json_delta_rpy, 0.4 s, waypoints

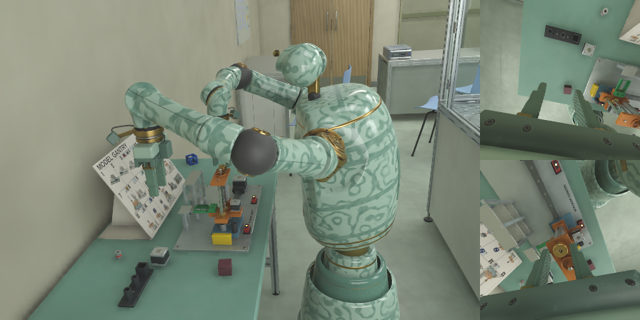R 409 85 234, 1 0 -100, -97 24 0, 33. L 503 386 297, 1 0 -100, 0 -100 0, 46. Base. Camera 142 1220 704, 17 -91 -37, -99 -15 -8

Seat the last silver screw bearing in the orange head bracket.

{"right": {"position": {"x": 20.4, "y": -33.1, "z": 19.1}, "rotation": {"roll": 0.1, "pitch": 0.0, "yaw": 12.1}}, "left": {"position": {"x": 0.0, "y": -0.1, "z": 0.0}}, "base": {"forward": -0.1, "left": -0.1, "turn_left": 0.0}}
